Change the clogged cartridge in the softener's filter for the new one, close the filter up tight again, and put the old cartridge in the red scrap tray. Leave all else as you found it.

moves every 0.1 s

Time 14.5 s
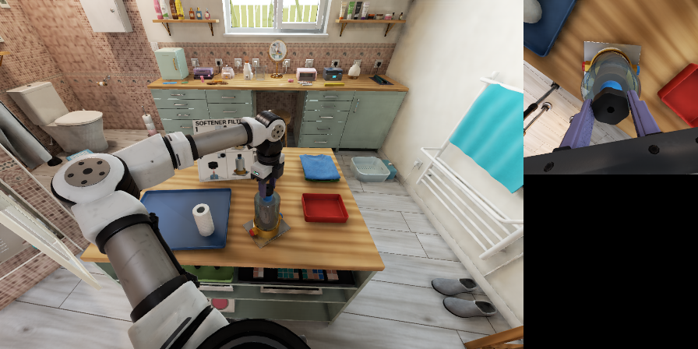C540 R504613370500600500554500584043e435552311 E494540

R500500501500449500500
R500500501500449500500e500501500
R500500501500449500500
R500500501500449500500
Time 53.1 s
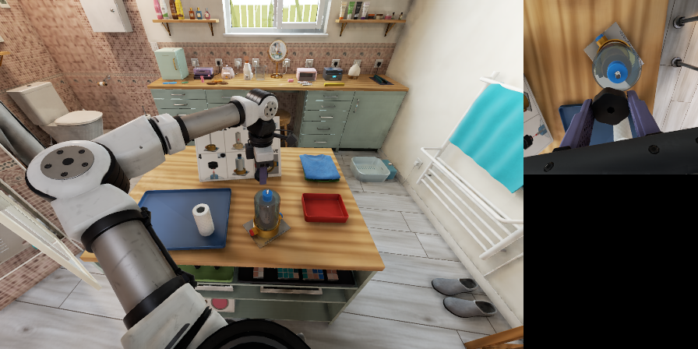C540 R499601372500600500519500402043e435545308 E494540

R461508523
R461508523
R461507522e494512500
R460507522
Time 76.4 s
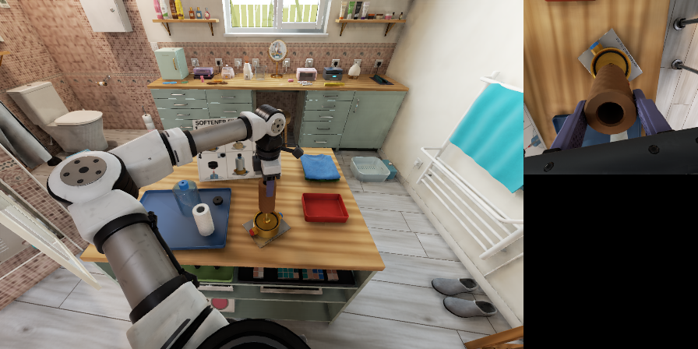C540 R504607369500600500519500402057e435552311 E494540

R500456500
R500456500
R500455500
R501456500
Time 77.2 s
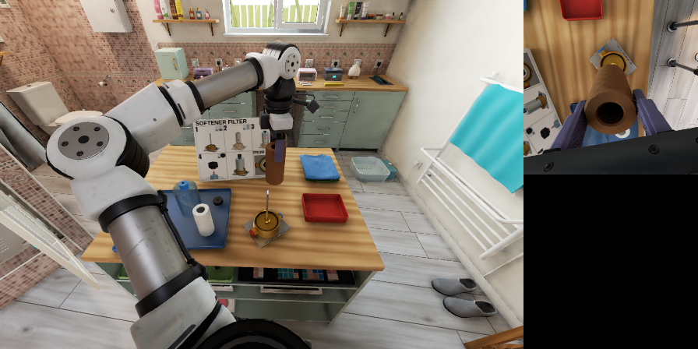C540 R512577372500600500515500401057e444538312 E494540

R543503514500507500500
R543506514500506500500
R541511513501506500500
R539515514501506500500
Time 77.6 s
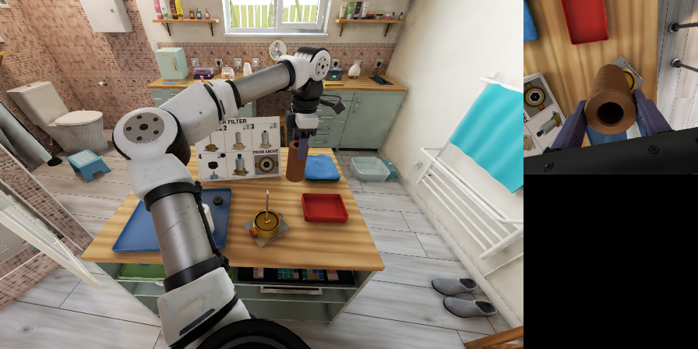C540 R527579377500600500507500400057e457539322 E494540

R537520514500507500500
R536522513500506500500
R536523513500506499500
R536523513501506499500
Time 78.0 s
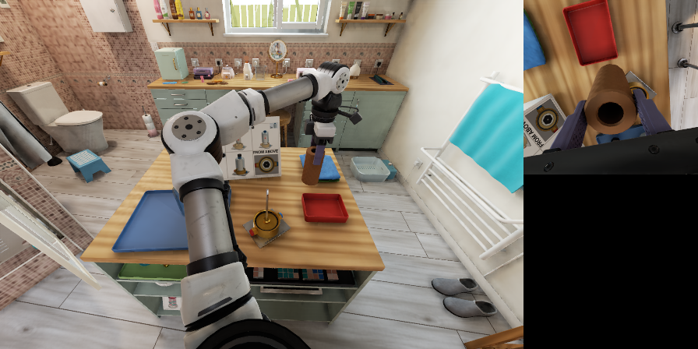C540 R543589383500600499497499400057e470544330 E494540

R536524513500506500500
R537523513501506500500
R537524513501506500500
R534525512501506500500
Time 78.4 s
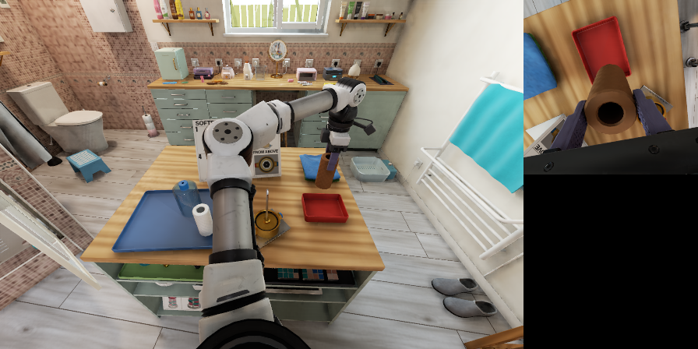C540 R558599388500600500488500401057e483549336 E494540

R527530509500505500500
R519536507
R509541503500502499500
R503543501e497524506
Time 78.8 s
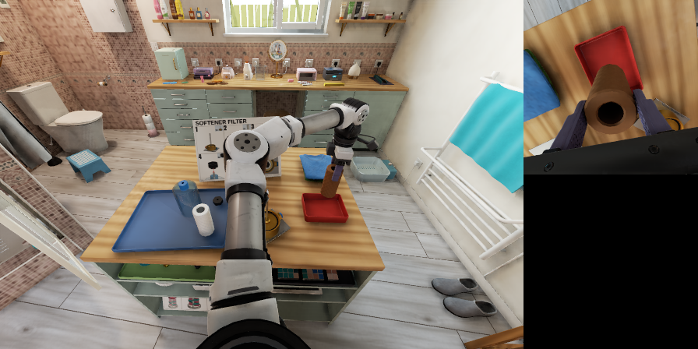C540 R565614390500600500484500401057e491557339 E494540

R500543499
R500542500
R500536500
R500528500
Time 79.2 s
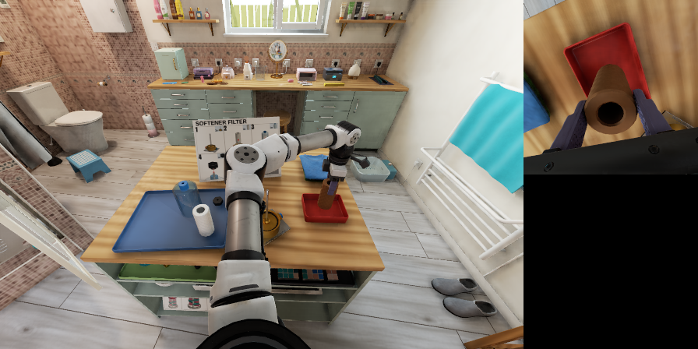C540 R565631390500600500483500401057e490566341 E494540

R500519500
R500512500
R499509500
R499508500
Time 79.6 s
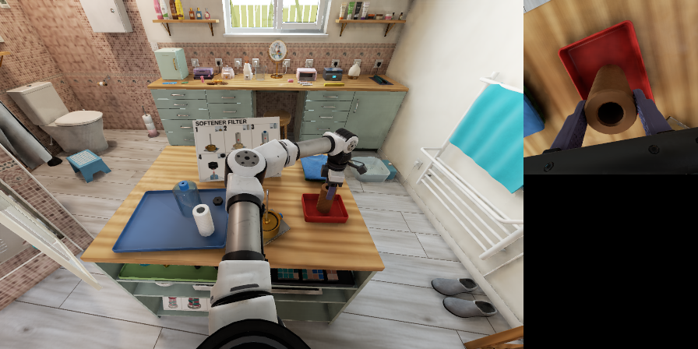C540 R565637390500600500484500401057e490569341 E494540

R500507500
R500505500
R500503500
R500502500
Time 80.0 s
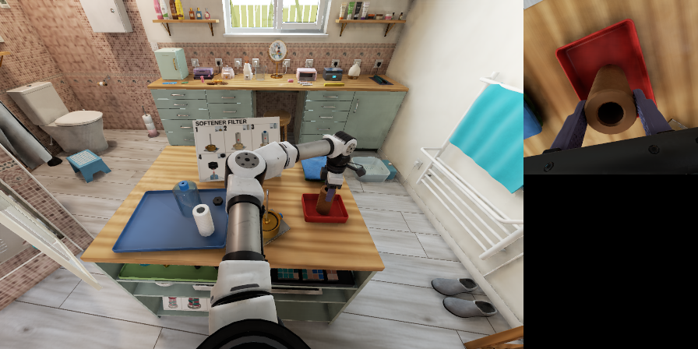C540 R565639390500600500484500401057e490571341 E494540

hold
hold
R500501500500500500518
hold
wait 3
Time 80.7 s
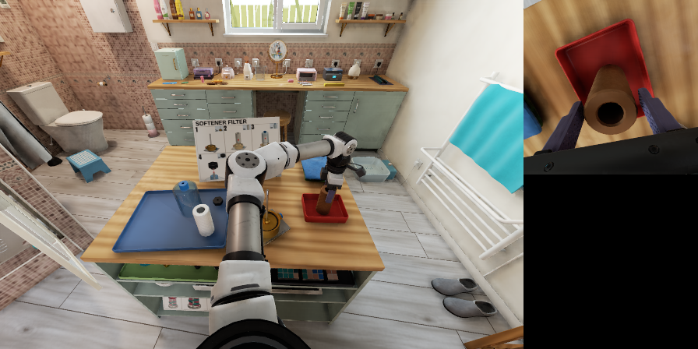C540 R565639390500600500484500401075e490571341 E494540

R500501500
hold
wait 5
R500495500
R500487500
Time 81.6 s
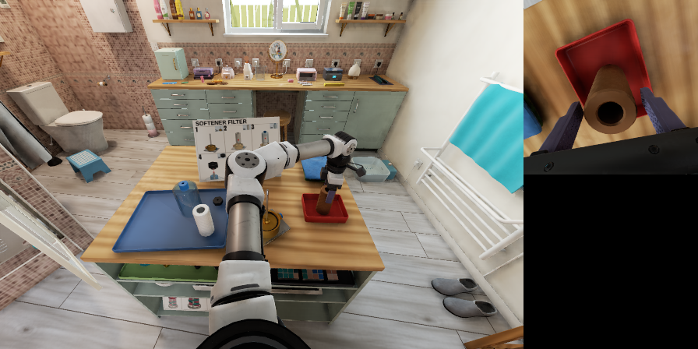C540 R565639390500600500484500401075e490571341 E494540

R500475501
R499465500
R493457498500499500500
R484454496
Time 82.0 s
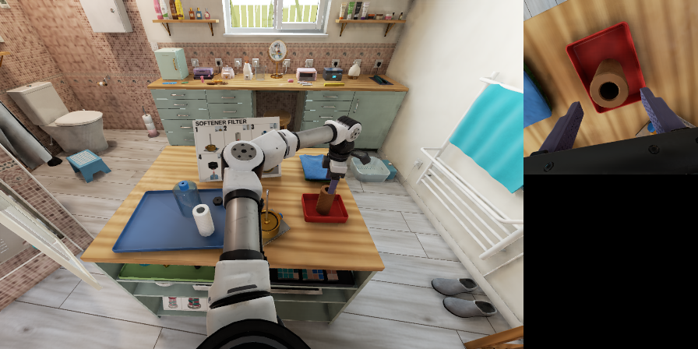C540 R563623390500600500484500401075e489564340 E494540

R471459493500498500500
R461467490500497500500
R455475489499496500500
R453477489499496501500
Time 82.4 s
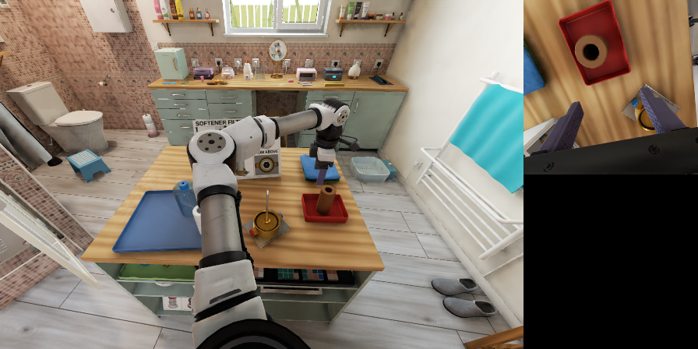C540 R550611387501600501488501401075e475555336 E494540

R453478488499497501500
R453479488500497500500e460490480
R451482488500496500500
R450486488499495500500
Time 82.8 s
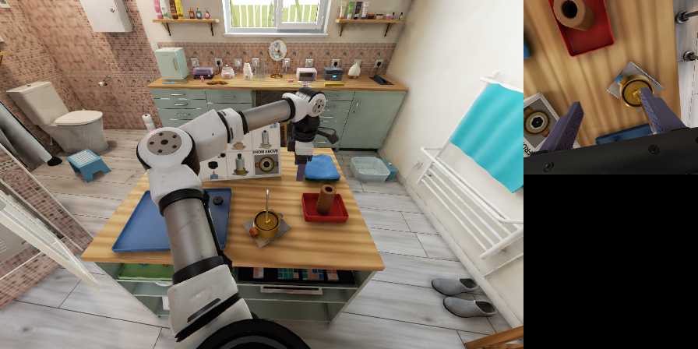C540 R528601381500600501494501400075e458550328 E494540

R449490488499494500500
R448495488499494500500
R447498489500494500500
R447500489500493500500e465502471
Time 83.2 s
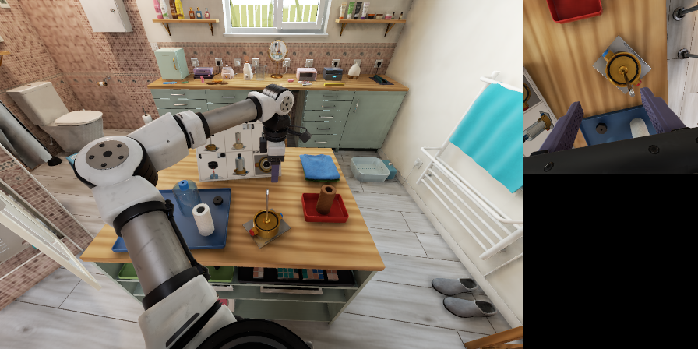C540 R507599376500600501502501400075e443548316 E494540

R447500489500493501500
R447500490499493501500
R448503491499494500500
R448507490500495500500
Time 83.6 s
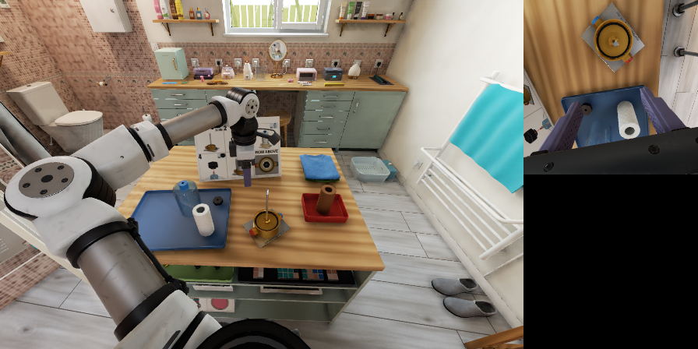C540 R488600373500600500511500401075e430549304 E494540

R449512490500496500500
R449516490500496500500e477513472
R451520491
R451522491500498501500
